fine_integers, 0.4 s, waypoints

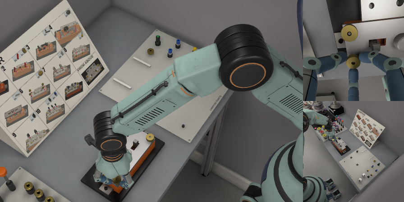R 409 337 76, 0 0 -100, -59 -80 0, 25, tips 0 -21 147, 17 10 147, -19 11 146. Base. Camera 47 704 1153, 32 -49 -81, -83 -56 0
40868,33689,7633,-29827,9805,-68,2525,0,-2075,14671,1701,953,14651,-1869,1087,14630,0,0,0

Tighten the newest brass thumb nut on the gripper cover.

40866,33689,8081,-31037,4711,-62,2709,0,-2106,14667,1883,1041,14648,-1902,1047,14631,7,-2,-1
